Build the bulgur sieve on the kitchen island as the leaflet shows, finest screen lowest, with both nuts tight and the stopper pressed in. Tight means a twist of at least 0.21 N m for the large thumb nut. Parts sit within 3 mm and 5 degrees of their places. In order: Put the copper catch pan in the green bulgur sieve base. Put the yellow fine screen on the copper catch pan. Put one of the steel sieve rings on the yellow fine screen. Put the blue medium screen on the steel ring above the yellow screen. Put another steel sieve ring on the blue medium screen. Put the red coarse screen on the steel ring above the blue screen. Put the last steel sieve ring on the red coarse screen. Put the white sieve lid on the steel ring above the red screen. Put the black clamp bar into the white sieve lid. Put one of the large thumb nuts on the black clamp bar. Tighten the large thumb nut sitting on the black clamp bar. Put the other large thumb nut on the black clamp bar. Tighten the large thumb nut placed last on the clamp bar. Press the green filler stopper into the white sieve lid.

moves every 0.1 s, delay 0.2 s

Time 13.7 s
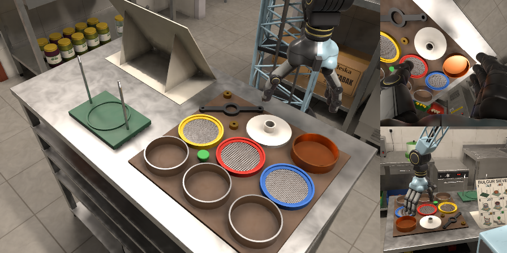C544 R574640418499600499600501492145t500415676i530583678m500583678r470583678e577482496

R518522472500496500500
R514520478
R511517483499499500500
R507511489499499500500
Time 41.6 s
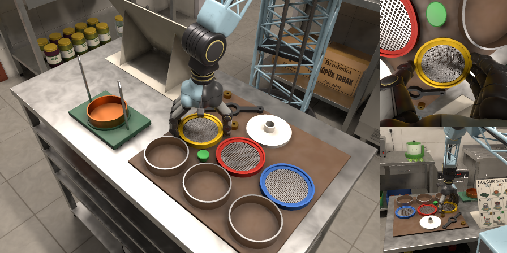C544 R507671425499600500401499511130t500421676i530568678m500575678r470570679e569517475

R499490500
R500493500
hold
hold
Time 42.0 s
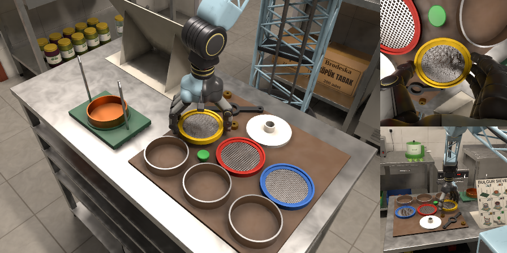C544 R507667426499600500401499511130t500421676i530568678m500575678r470570679e569514476

hold
hold
R499491500
R499481500
R500468499
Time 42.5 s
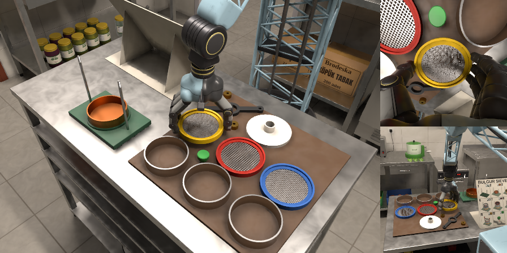C544 R507667425499600500401499511130t500421676i530568678m500575678r470570679e570514477

R500461500
R496455500
R492454501500499500500
R484456502500497499500
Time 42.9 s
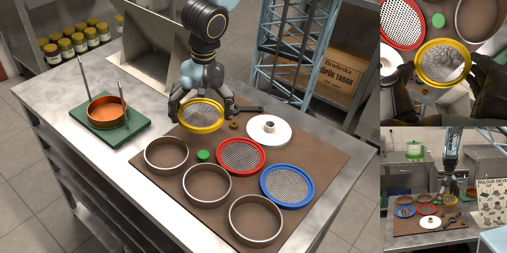C544 R507654425498600500401498511130t500421676i530568678m500575678r470570679e572507480

R477459502501495499500
R467464503501493500500
R463467503500492500500
R460469504500492500500
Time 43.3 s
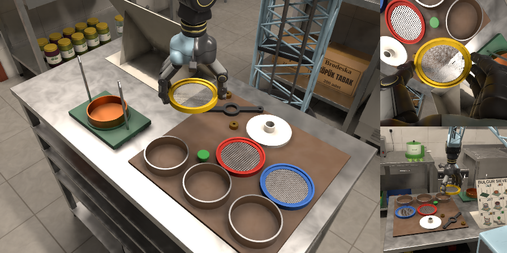C544 R500637426499600500400499506130t500421676i530568678m500575678r470570679e571498485

R459469504500492500500
R459472505500492500500
R459475507500492500500e478503508
R458481510500493500500
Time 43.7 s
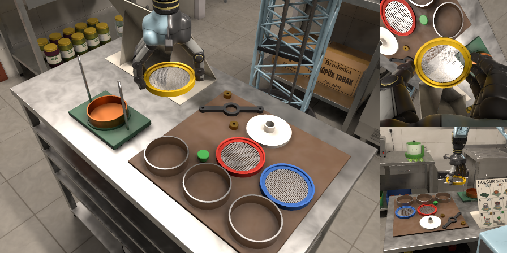C544 R484624427499600500400499495130t500421676i530568678m500575678r470570679e563496490

R456487511500494500500
R454494513500495500500
R452497515500495500500
R452499516500495500500
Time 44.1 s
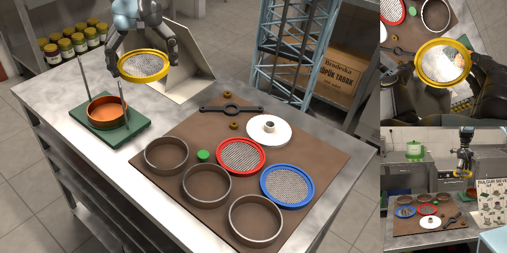C544 R467617431499600500401499485130t500421676i530568678m500575678r470570679e553498493

R452499516500495500500
R455502515500495500500
R459506514499495500500
R468516511499496501500
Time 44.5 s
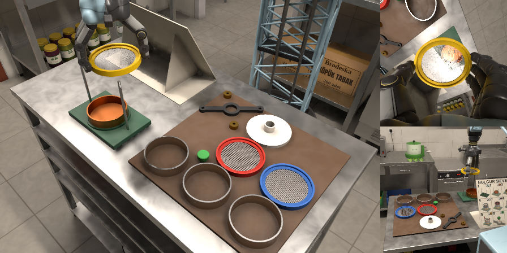C544 R448617438499600500402500478130t500421676i530568678m500575678r470570679e540505497

R477525508
R489538503
R495545500
R499550500
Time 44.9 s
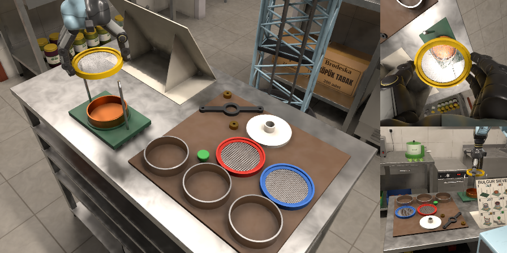C544 R436624442499600500404499473130t500421676i530568678m500575678r470570679e530513499

R499549502e494526491
R500545502
R501539500
R502531500
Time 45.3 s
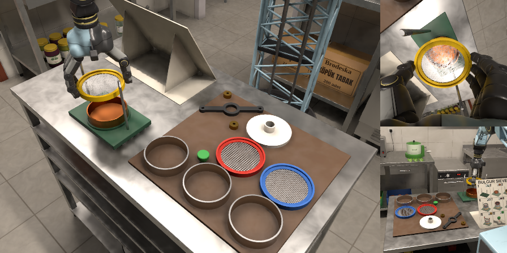C544 R435644442499600500404499473130t500421676i530568678m500575678r470570679e526524497

R500525501
R499516501
R500510500
R500504500
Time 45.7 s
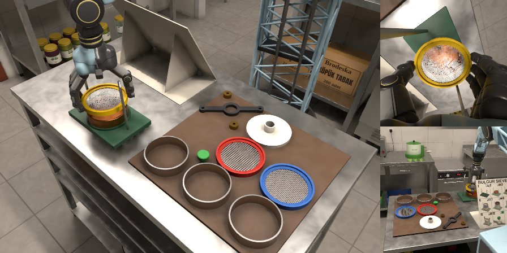C544 R436656442499600500404499474130t500421676i530568678m500575678r470570679e524531495

hold
hold
hold
hold
R500501500
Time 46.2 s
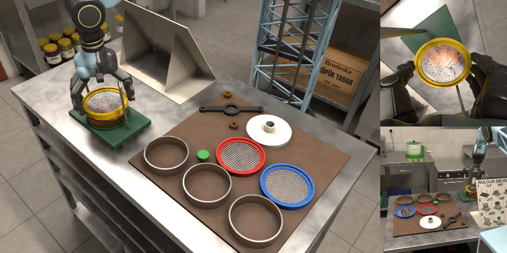C544 R436658442499600499404499474130t500421676i530568678m500575678r470570679e524533495

R501503501
R501506501
R500506500t500517503m500488502r500497500
R500506500
hold
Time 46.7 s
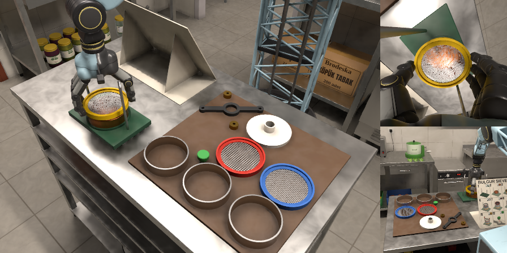C544 R436660442499600499404499474130t500421676i530568678m500575678r470570679e524534495

R500502500
R500502500
R500503500
R500502500
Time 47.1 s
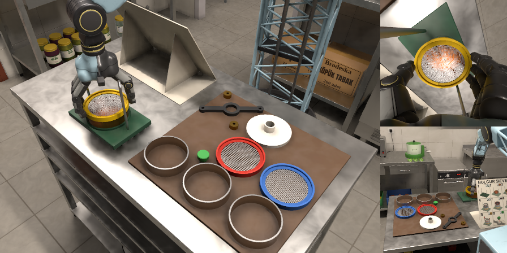C544 R436661442499600499404499474130t500421676i530568678m500575678r470570678e523535495

R500502500
R500502500
R500502500
R499502500
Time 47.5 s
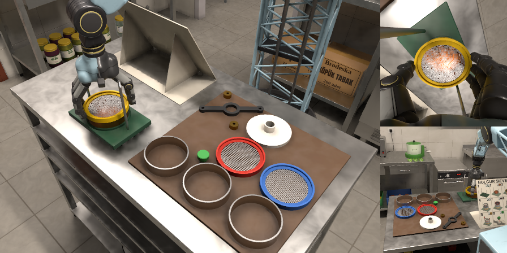C544 R436662442499600499404499474130t500421676i530568678m500575678r470570678e523536494

hold
R499502500
R500502500
R500503500
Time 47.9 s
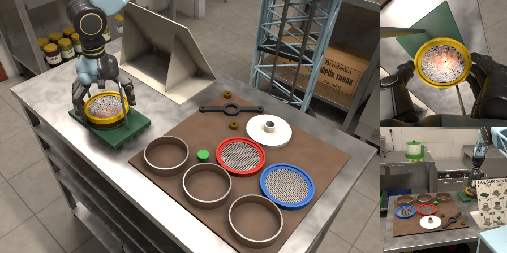C544 R436663442499600499404499474130t500421676i530568678m500575678r470570678e523537494

hold
R500500500
hold
hold
hold
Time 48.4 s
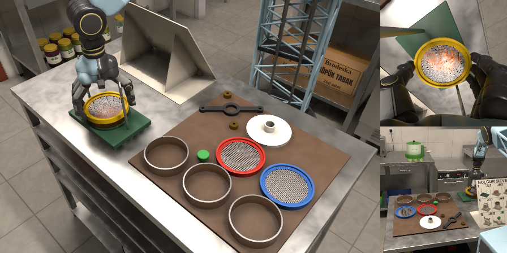C544 R435663442499600499404499474130t500421676i530568678m500575678r470570678e523537495

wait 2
Rt500514502i500491501m500491502
Rt500505501i500496500m500496501r500499500
Rt500499500i500501500m500501500r500501500
hold
Rt500499500i500501500m500501500r500501500
Ri500501500m500501500r500502500
Rt500498500i500503500m500503500r500503500
Rt500495500i500508500m500506500r500508500
Rt500493500i500512500m500508500r500510500
Ri500510501m500507501r500511500
Rt500498500i500508500m500503500
Ri500504500
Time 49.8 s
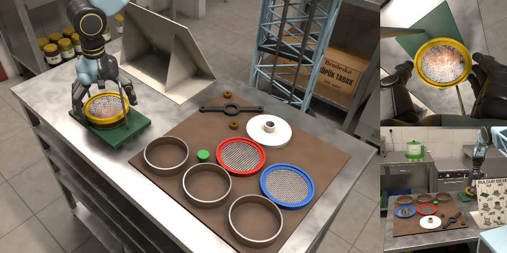C544 R435663442499600499404499474145t500414675i530577678m500583678r470578679e523537494

Rt500501501m500499500
Rm500499500
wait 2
R500491500
R500482500
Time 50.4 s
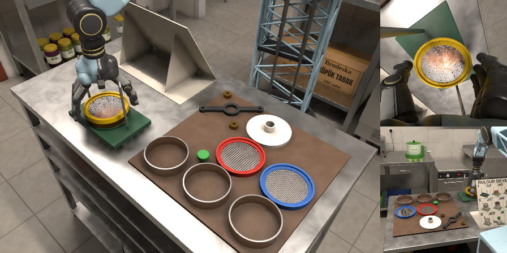C544 R435663442499600499404499474149t500413676i530585678m500585678r470585678e523537494

R499469500
R500462500
R500452499
R501448500
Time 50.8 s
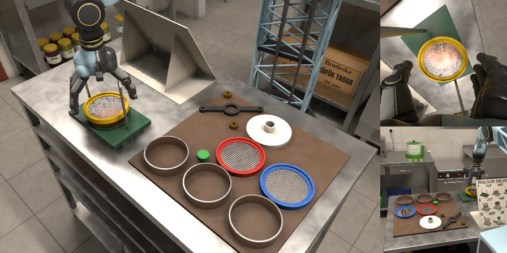C544 R435655442498600499404498474149t500413676i530585678m500585678r470585678e524533495

R501445501
R501446500
R505450497
R511456493500499500500
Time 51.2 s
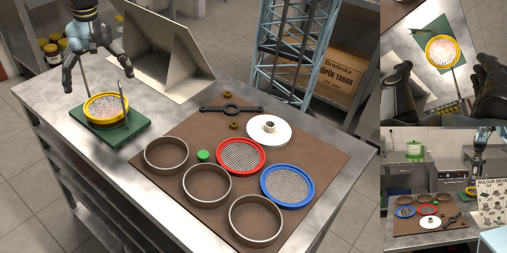C544 R436634442498600499404498474149t500413676i530585678m500585678r470585678e527520498

R521467486500494499500
R530477480501488499500
R538489475501485499500e524487490
R543495471501484500500e526488488
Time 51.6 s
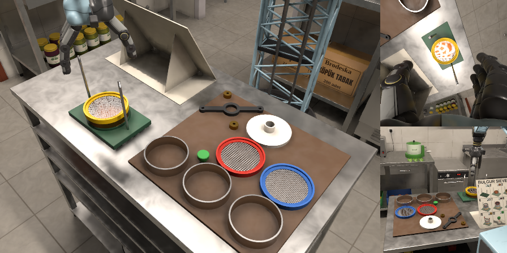C544 R441618438499600498405498469149t500413676i530585678m500585678r470585678e532510499

R546497470501485500500e525490489
R545497470501485500500e523491491
R546499470500484499500e523493490
R546500470500484499500e522494490
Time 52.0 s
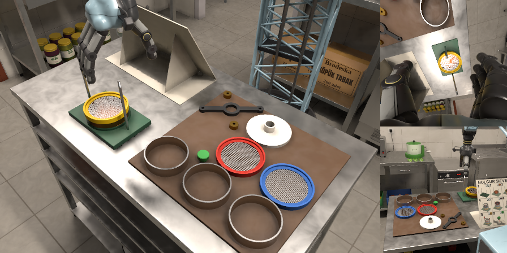C544 R458616427499600499414499449149t500413676i530585678m500585678r470585678e542505496

R546504471500485499500
R544508471500485500500
R543513472500485500500
R543516472501485500500
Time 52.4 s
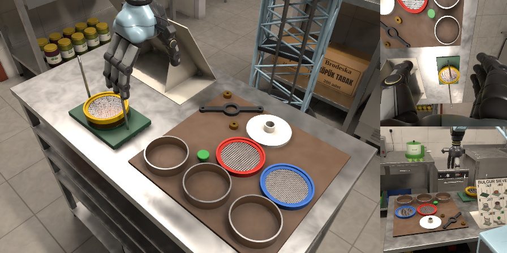C544 R476616415500600499427499432149t500413676i530585678m500585678r470585678e550502492

R544519471500485500500
R543520470500485500500
R544519470500485499500
R543518470500485500500
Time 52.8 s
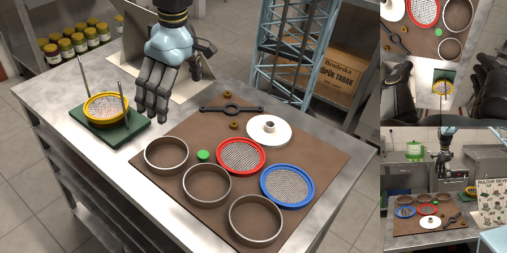C544 R493623403499600500443499418149t500413676i530585678m500585678r470585678e557504487

R542519472500485500500
R542520473500485500500
R542520473499485500500
R543520472499485500500
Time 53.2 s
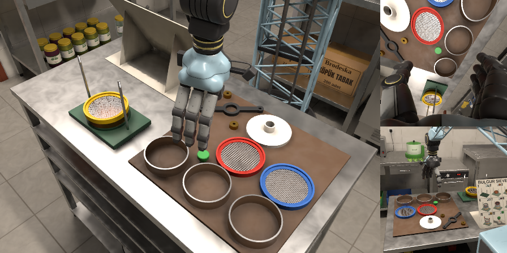C544 R510631392500600500462500408149t500413676i530585678m500585678r470585678e564509481

R544519472500485500500
R544519472500484500500
R542521472500485500500
R539523475499486500500
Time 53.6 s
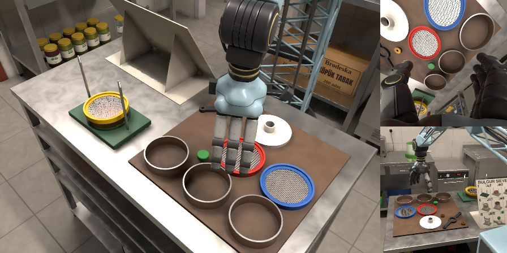C544 R528639380500600501482500402149t500413676i530585678m500585678r470585678e570517475

R533523479499490500500e516524487
R526522483499493500500
R521519487500496500500
R515515491500497500500
